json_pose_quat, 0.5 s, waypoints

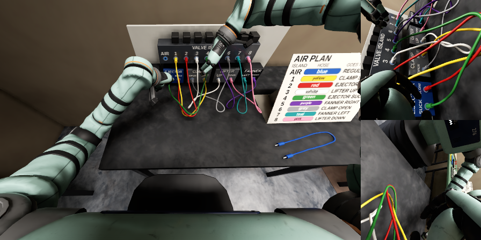R 542 -92 214, 28 36 -89, -87 49 -7, 14, tips 14 21 90, 14 58 92, 6 36 62. L 529 75 141, 39 23 -89, -61 79 -6, 13, tips 15 -21 90, 14 -58 92, 5 -37 62. Base. Head 0 52. Camera 125 0 518, 52 0 -85, 0 -100 0
{"right": {"position": [0.542, -0.092, 0.214], "rotation": [0.215, -0.497, 0.836, 0.084], "gripper": 0.014, "thumb": [0.014, 0.021, 0.090], "index": [0.014, 0.058, 0.092], "middle": [0.006, 0.036, 0.062]}, "left": {"position": [0.529, 0.075, 0.141], "rotation": [0.230, -0.321, 0.918, 0.048], "gripper": 0.013, "thumb": [0.015, -0.021, 0.090], "index": [0.014, -0.058, 0.092], "middle": [0.005, -0.037, 0.062]}, "base": [0.000, 0.000, 0.000], "head": [0.001, 0.908]}

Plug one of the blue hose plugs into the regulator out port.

{"right": {"position": [0.563, -0.066, 0.208], "rotation": [0.209, -0.574, 0.787, 0.087], "thumb": [0.014, 0.020, 0.090], "index": [0.014, 0.059, 0.091]}, "left": {"position": [0.493, 0.043, 0.142], "rotation": [0.216, -0.469, 0.852, 0.089], "gripper": 0.014, "thumb": [0.015, -0.020, 0.091]}}
